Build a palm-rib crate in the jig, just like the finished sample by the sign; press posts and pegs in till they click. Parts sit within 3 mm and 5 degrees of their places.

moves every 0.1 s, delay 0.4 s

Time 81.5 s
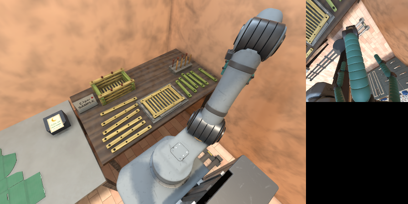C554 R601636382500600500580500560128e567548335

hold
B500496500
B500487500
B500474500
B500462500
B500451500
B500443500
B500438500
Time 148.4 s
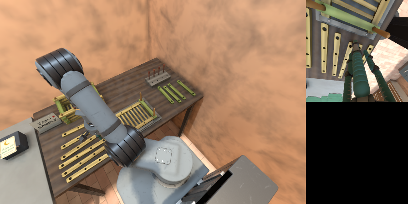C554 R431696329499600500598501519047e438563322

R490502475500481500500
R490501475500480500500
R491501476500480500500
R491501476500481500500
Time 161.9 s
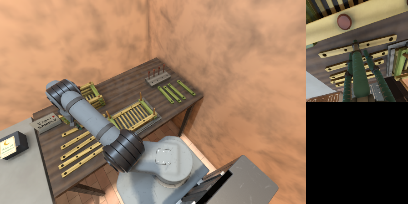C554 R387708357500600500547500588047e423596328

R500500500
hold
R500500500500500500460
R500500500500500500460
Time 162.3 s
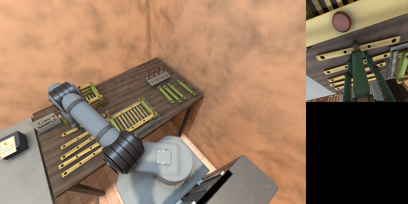C554 R387711357500600500547500589047e422599328

R500500500500500500460
R500500500500500500461
hold
hold
hold
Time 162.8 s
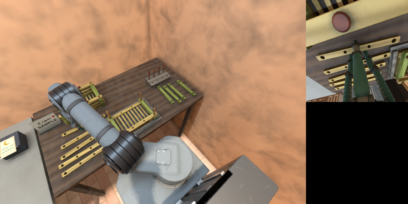C554 R387711357500600500547500589040e422599328

hold
R500499500
R500493500
R500483500
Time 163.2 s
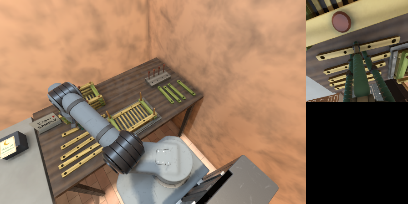C554 R387711357500600500547500589036e422599328

R501469500
R503458501
R513455506
R525460511499499499500
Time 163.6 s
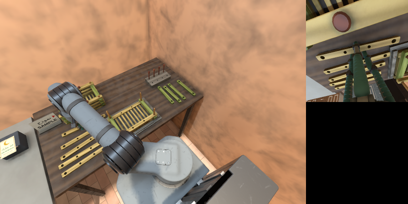C554 R387710357500600500547500589035e423598327

R537471517
R544480520499499499500
R547485522
R547486522500498499500
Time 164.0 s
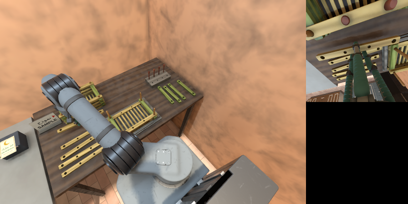C554 R389694358499600501546500589035e426586326

R547486522
R547486521500499499500e527487509
R547486522499499499500
R546486521500498499500
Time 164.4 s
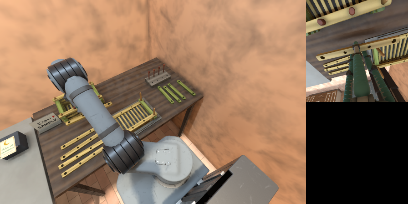C554 R406684366499600500545500589035e437574330

R546487522
R546487521500499500500
R545491521499499500500
R540497518499499499500
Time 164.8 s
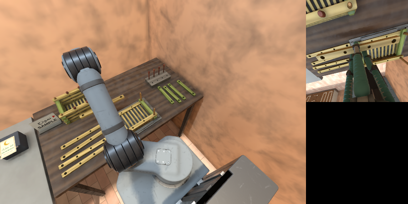C554 R426678375499600500543500590035e450567335

R526506512500499499500
R511512505
R502510501
hold
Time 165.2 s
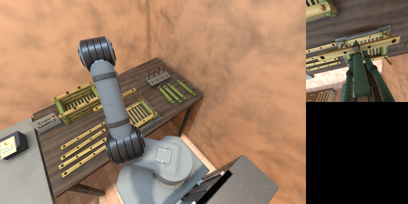C554 R446673384499600500541500591035e461562340

hold
hold
hold
hold
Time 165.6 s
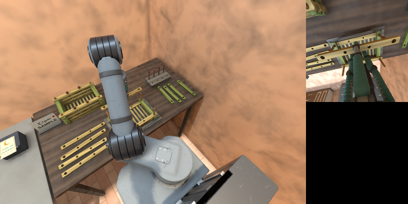C554 R453676387500600500540500592035e465564344

R505503495
R509506492
R507507494
R503508497
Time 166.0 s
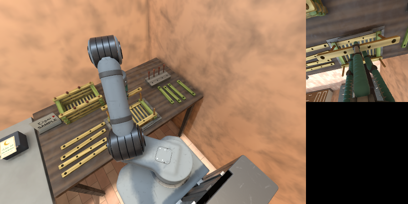C554 R453676387500600500540500592035e465564344

R500510500
R499513500
R500519500
R500525500
